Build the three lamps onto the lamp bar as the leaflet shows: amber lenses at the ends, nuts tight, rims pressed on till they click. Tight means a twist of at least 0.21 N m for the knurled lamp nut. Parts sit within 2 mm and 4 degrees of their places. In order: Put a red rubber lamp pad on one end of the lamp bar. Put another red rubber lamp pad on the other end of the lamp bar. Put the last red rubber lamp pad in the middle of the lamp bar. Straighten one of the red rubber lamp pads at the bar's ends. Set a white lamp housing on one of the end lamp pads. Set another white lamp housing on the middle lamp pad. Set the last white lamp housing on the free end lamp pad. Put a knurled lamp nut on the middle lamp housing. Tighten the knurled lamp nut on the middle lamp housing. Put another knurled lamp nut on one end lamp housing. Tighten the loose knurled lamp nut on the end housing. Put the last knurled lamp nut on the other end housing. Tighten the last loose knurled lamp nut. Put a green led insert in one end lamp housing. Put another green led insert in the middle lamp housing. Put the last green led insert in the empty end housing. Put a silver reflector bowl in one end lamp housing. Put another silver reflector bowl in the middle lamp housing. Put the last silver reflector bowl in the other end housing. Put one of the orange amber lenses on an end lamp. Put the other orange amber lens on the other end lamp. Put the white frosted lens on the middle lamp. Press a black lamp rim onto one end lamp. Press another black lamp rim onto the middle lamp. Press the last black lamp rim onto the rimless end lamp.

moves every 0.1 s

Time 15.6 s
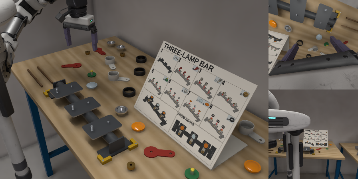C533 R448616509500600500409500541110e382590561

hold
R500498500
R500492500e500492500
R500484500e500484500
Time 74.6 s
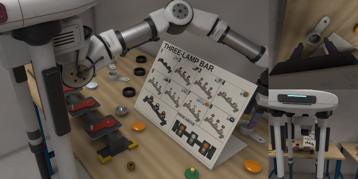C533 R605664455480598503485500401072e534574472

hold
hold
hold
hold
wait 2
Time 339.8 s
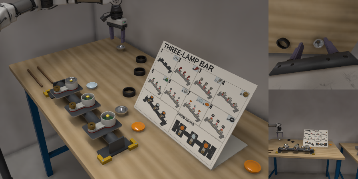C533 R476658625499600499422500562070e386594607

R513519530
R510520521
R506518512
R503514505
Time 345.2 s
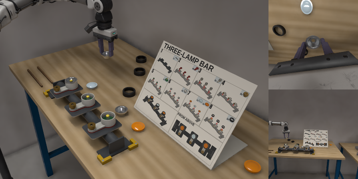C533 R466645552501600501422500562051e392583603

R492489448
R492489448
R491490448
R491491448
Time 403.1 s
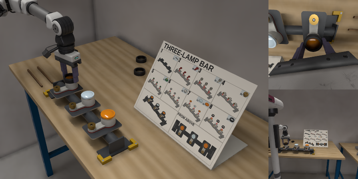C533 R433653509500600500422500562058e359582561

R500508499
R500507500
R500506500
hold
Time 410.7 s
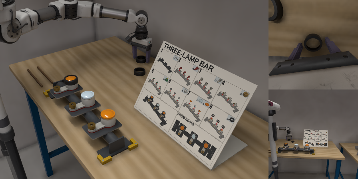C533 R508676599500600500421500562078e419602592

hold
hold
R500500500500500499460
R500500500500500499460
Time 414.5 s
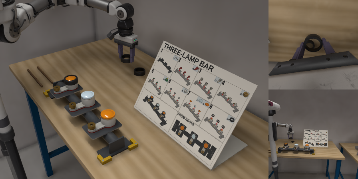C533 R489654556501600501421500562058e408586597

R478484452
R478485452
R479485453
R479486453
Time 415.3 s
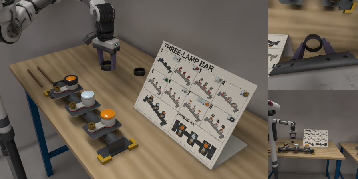C533 R471642514501600501421500562058e420575588

R478492452
R478494452
R478497452
R480502455
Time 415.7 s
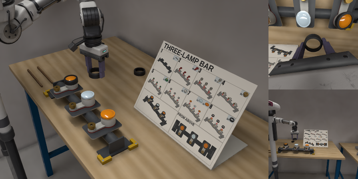C533 R461639493501600501421500562058e431571578

R482507460
R486514470
R491519480
R495518490
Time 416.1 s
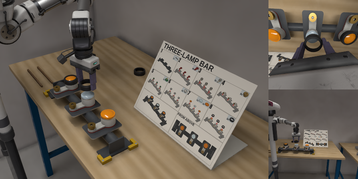C533 R455645479501600501421500562058e441572567

R498515497
R500508500
hold
hold
hold
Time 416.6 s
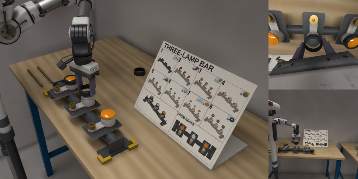C533 R455649478501600500421500562058e442573566

hold
R501501500
R501502500
R501503499
R500503499
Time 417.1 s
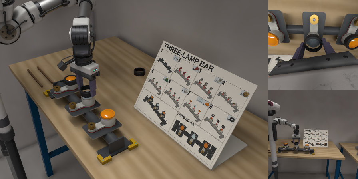C533 R455649478501600500421500562058e442574566

R500505500
R500507500
R500508500
R500508500
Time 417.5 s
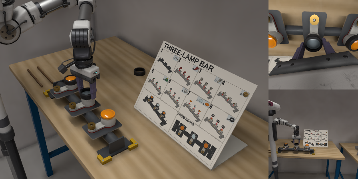C533 R455653478501600500421500562058e443575566

R500508501
R500508501
R500507500
R500505499
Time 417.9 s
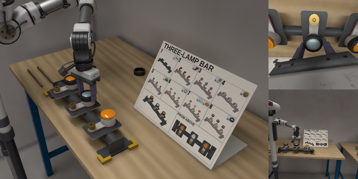C533 R455655478501600500421501562058e443576566

R500505499500500501500
hold
hold
R500503500
R500501499
R500500499
R500499499
R500498499
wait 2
R500498499500500501514
hold
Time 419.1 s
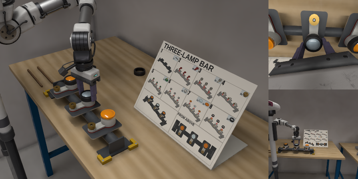C533 R455655478501600500421501562058e443576566

hold
hold
hold
hold
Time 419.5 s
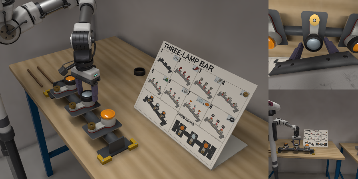C533 R455654478500600500421500562072e443576566

hold
hold
R500490500
R500480502500500500506
R504476508
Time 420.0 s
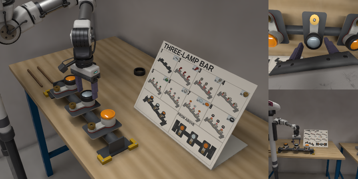C533 R455650478500600500421500562072e442574566

R509477515
R517482526
R523488537
R526494543
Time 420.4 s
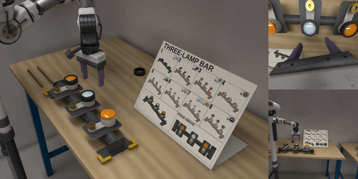C533 R462642489500600500421500562078e434572575

R527499545
R529503546
R529505546
R528507546
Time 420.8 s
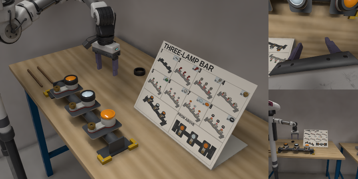C533 R474643510500600500421500562078e424575585

R528508546
R528510546
R528511545
R528512545500500499500
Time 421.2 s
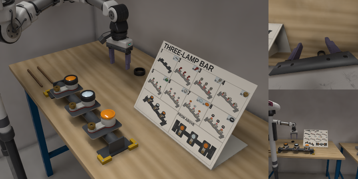C533 R486647530499600500421500562078e419580590

R528514545
R527516545
R527517543
R526519541
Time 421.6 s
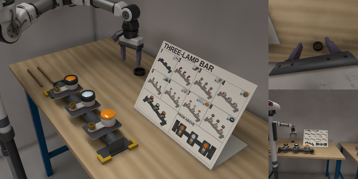C533 R497654550500600500422500562078e418586592

R524521537
R519522529
R513522521
R508520511
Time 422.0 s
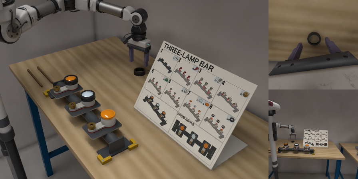C533 R505663563499600500421500562078e420592591

R504515504
R501508501
hold
hold
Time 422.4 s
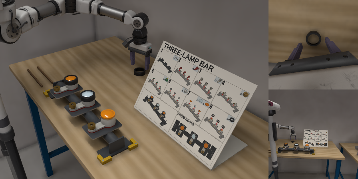C533 R506667564500600500422500562078e421594591

R500500500
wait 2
R500506500
R499512500
R499516500
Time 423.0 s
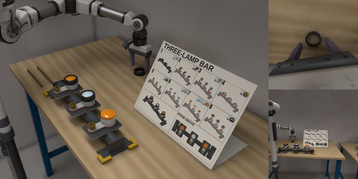C533 R506670564500600500422500562078e421596591

R500515500
R500513500
R500510500
R500505500
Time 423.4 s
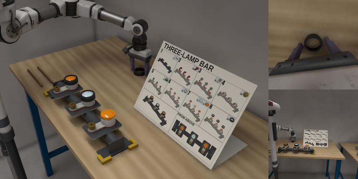C533 R506676564500600500422500562078e421599591

hold
R500500500500500500460
R500500500500500500460
R500500500500500500460
hold
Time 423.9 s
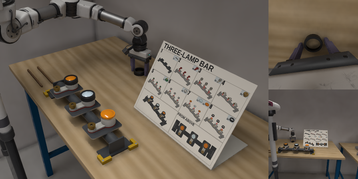C533 R506676564500600500422500562065e421599591

R500499500500500500460
R500499500500500500490
R500500500500500500490
R500500500500500500490
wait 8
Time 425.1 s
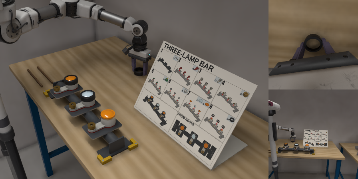C533 R506676564500600500422500562057e421599591

R500490500
R500480500
R500476500
R500479500
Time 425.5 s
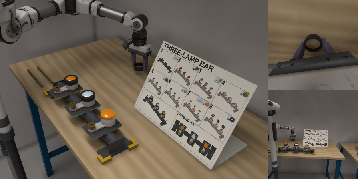C533 R506668564500600500421500562057e421595591

R500487500
hold
hold
R498497491
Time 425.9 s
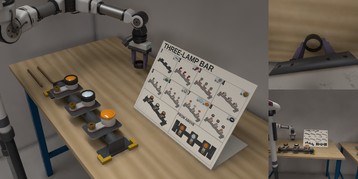C533 R506666564500600500421500562057e420593591

R495494480
R492491469
R489489461
R488487455
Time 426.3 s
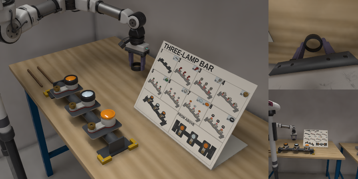C533 R502661549500600500421500562057e422590590

R487486452
R487484450
R487484450
R487483450
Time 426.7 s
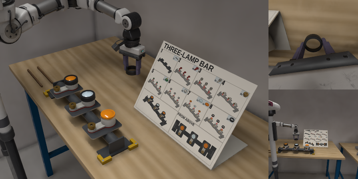C533 R497655528500600500421500562057e427586586

R487483451
R487483451
R488483451
R488484450
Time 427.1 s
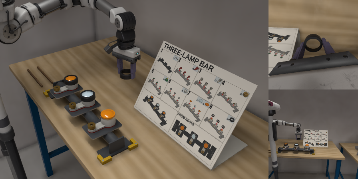C533 R492647506500600500421500562057e434581578

R487485450
R487486450
R487487450
R487489450
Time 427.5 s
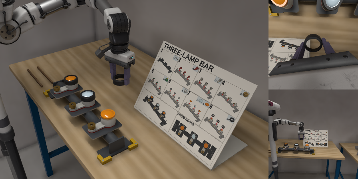C533 R486641484500600500421500562057e443577566

R487491449
R487494448
R487497449
R488502452
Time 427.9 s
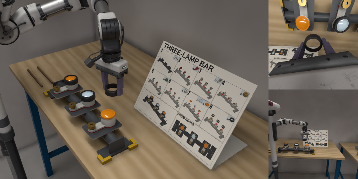C533 R481639461500600500421500562057e452575549

R489507457
R491514467
R494519478
R497518489500500501500
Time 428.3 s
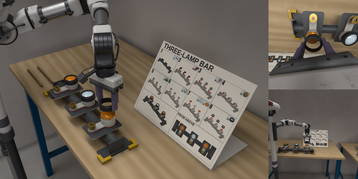C533 R478645448500600500421500562057e457577537

R499514496
R500508499
R500503500
hold
hold
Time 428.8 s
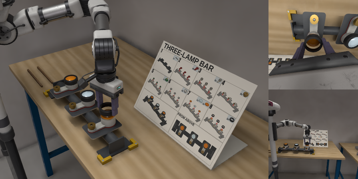C533 R478648448500600500422500562057e458580536

hold
R499501501
hold
R499502500
R500503500
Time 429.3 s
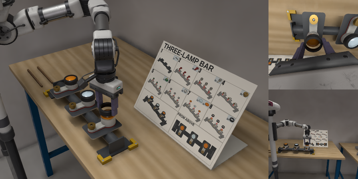C533 R477649448500600500422500562057e458580536

R500506500
R500508500
R500509500
R500509500
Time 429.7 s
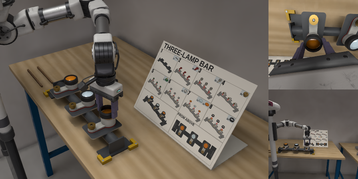C533 R477652448500600500422500562057e458581536

R500509500
R500508500
R500508500
R500506500
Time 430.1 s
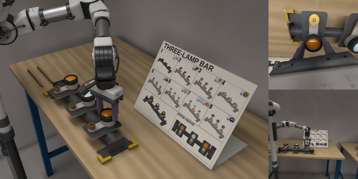C533 R478655448500600500422500562057e458583536

hold
R499506501
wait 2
R499503501
R499501501
R499499501
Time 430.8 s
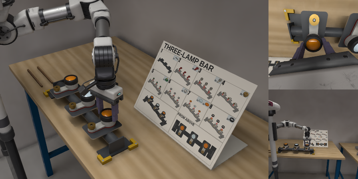C533 R478655448500600500422501562057e458583536

R499498500
hold
hold
R499498501500500501515
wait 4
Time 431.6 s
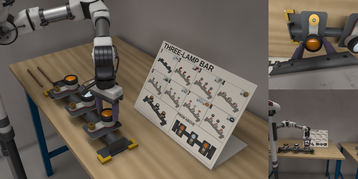C533 R477655448500600500422500562070e458583536

R500499500
hold
hold
hold
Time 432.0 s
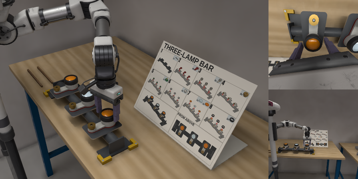C533 R477654448500600500422500562072e458583536

R500491500
R500482500500500500518
R496473497
R492468494
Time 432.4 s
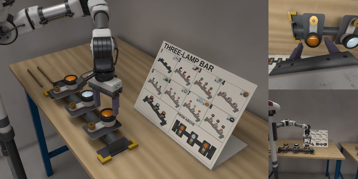C533 R476645447500600499422500562082e457579536

R487465491
R484466489
R484471489
R486477490
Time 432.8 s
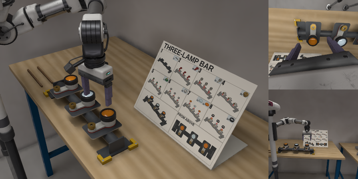C533 R470632443500600499422500562090e456572533

R490484492
R494489495
R497494497
hold
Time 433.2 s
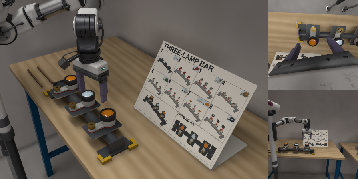C533 R467628441500600500422500562090e456569531

hold
hold
hold
hold
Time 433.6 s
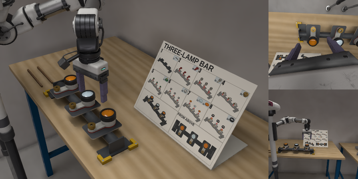C533 R467628441500600500422500562090e456569531

hold
hold
hold
hold
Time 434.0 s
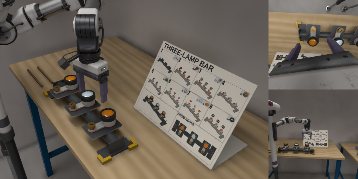C533 R467628441500600500422500562090e456569531

done
